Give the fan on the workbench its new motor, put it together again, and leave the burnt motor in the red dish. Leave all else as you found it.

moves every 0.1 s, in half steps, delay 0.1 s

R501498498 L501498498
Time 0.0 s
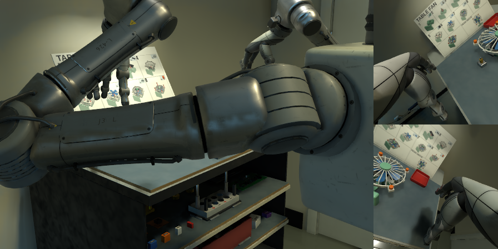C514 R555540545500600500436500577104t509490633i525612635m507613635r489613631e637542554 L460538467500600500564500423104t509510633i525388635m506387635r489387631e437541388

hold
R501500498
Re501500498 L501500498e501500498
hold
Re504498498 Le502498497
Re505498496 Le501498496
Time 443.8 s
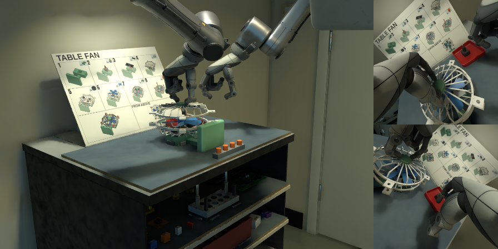C514 R527558561499600500402499522022t515524622i517578623m507547580r489544571e619452556 L498555530500600500573500432015t516472623i518430624m507451568r489453560e464463452

Lt500494498m500501501
Lt500494498
L500500497t500494498
L501504496t500494498
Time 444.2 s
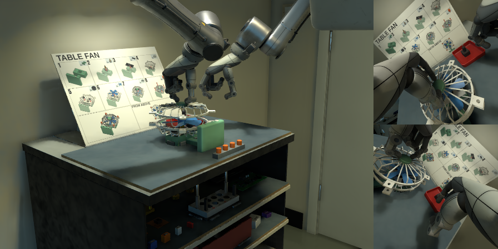C514 R527558561499600500402499522022t515524622i517578623m507547580r489544571e619452556 L498555530500600500573500432015t516471623i518430624m507452569r489454561e464463452

L499506494502500501500t500494499
L499506494t499494499
L500506497t499494499
L500506497502500501500t499494498
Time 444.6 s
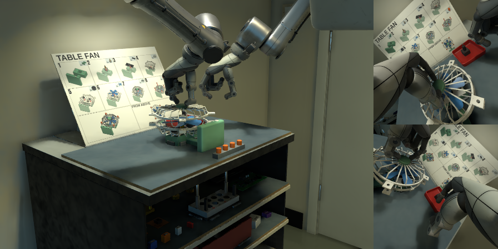C514 R527558561499600500402499522022t515524622i517578623m507547580r489544571e619452556 L497556529500600500573501432014t516472623i518430624m507452569r489454561e464464452

L501506496t499494498e505504504
L501508496t499494498e505504504
L500508497t499494498
L498508496t499494498
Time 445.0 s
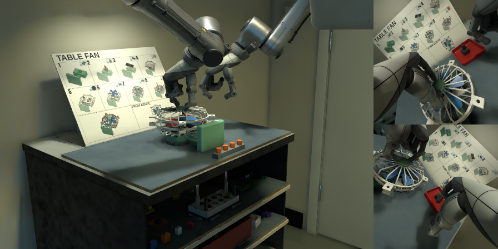C514 R527558561499600500402499522022t515524622i517578623m507547580r489544571e619452556 L498558529499600501573501432014t516472623i518430624m507452569r489454561e465465452

L500506497t499494498
L500506497t499494498
L500506497t499494498
L500508497t499494499
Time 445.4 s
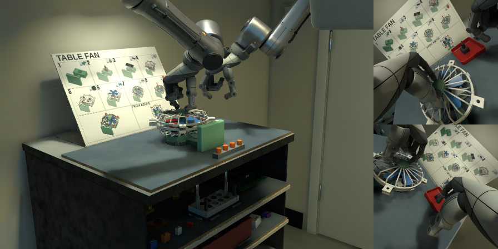C514 R527558561499600500402499522022t515524622i517578623m507547580r489544571e619452556 L497560529499600501573501432015t516472622i518430624m507452569r489454561e465466452

Lt499494499
Lt499494499
L501498496t499494498
Lt499494498
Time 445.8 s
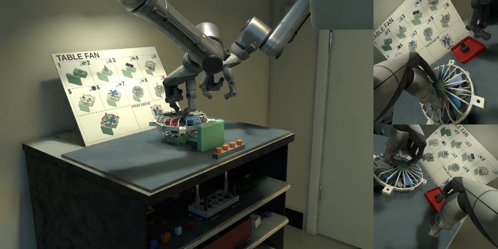C514 R527558561499600500402499522022t515524622i517578623m507547580r489544571e619452556 L497561529499600501573501432014t516472623i518430624m507452569r489454561e465468452

Lt499494498
Lt499494498
L498498499t499494498
L497498500t499494498
Lt499494498
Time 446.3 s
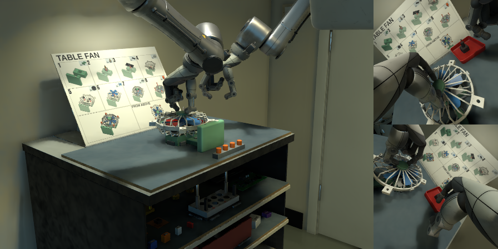C514 R527558561499600500402499522022t515524622i517578623m507547580r489544571e619452556 L497561529499600501573501432015t516472622i518430624m507452569r489454561e465468452

Lt499494499
Lt499494499
Lt499494498
Lt499494498
Lt499494498
L498498496t499495498
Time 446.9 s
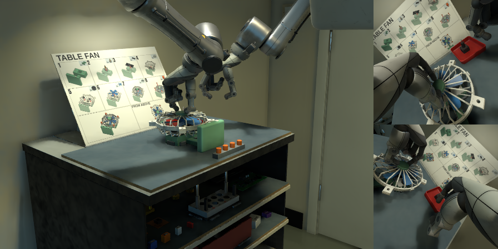C514 R527558561499600500402499522022t515524622i517578623m507547580r489544571e619452556 L497561530499600501573501432015t516472623i518430624m507452569r489454561e465468452

Lt499498499i500502499
L500498497t500500501i500499500
Lt500501500
L500498497501498498500
Lt500502500i500498500
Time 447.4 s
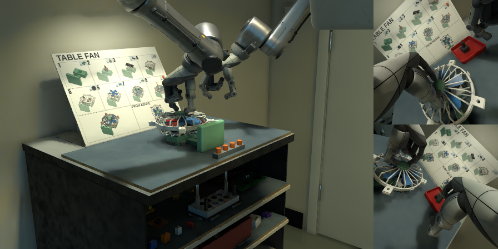C514 R527558561499600500402499522022t515524622i517578623m507547580r489544571e619452556 L497561530499600501573501432015t516472623i518430624m507452569r489454561e465468452

L500498497500500500500t499504500i499494500m500501505r500502505
L502484494t499507500i499491500m500501508r500501506
L506468492500496500500t499508500i499491500m500501508r500501506e499478504
L517464478500488500500t499505500m500500506r500501505e502480507
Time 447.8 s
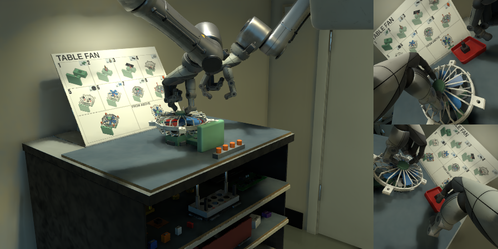C514 R527558561499600500402499522022t515524622i517578623m507547580r489544571e619452556 L497560529500600501573501432022t515476623i517423624m507453574r489456565e465467451

L533474460500482500500r500501504e505494506
L550484442500476500500e513504513
L564492430500472500500m500500501
L571498421497470500500r500500501
